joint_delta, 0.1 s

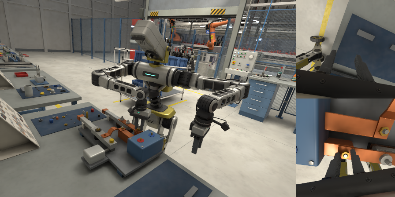R joints 85 2 -97 101 -97 84 -87, 318 72 104, 0 0 -100, 13 -99 0, 24. L joints 118 79 -121 105 -86 85 -72, 389 413 167, 0 0 -100, 100 -9 0, 45. Torso joints 426. Base. Camera 1031 489 588, -83 -44 -34, -50 86 10

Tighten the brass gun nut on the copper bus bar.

R509500493497512490222500 B500500500
